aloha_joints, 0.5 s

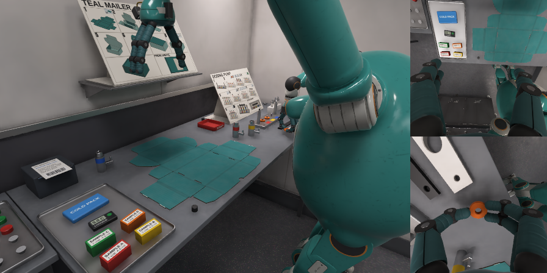R joints 49 93 -60 129 -98 71 81, 308 -353 23, 0 -1 -100, -87 49 0, 22, tips 0 -22 129, 12 18 131, -12 17 131. L joints -13 145 28 79 -39 95 -78, 395 378 398, 1 1 -100, 0 -100 -1, 126, tips 0 75 145, 12 -74 147, -12 -74 147. Torso joints 486. Base. Camera -78 798 461, 57 -72 -38, -78 -62 0
[-0.226, 2.531, 0.481, 1.387, -0.682, 1.658, -1.362, 1.00, 0.000, 0.075, 0.145, 0.012, -0.074, 0.147, -0.012, -0.074, 0.147, 0.858, 1.620, -1.043, 2.255, -1.714, 1.244, 1.412, 0.18, 0.000, -0.022, 0.129, 0.012, 0.018, 0.131, -0.012, 0.017, 0.131, 0.486, 0.000, 0.000, 0.000]

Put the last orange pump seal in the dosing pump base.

[-0.247, 2.537, 0.482, 1.381, -0.677, 1.651, -1.368, 1.00, 0.000, 0.075, 0.145, 0.012, -0.074, 0.147, -0.012, -0.074, 0.147, 0.935, 1.613, -1.065, 1.934, -1.569, 1.272, 1.149, 0.06, 0.000, -0.018, 0.128, 0.012, 0.014, 0.129, -0.012, 0.013, 0.129, 0.488, 0.000, 0.000, 0.000]
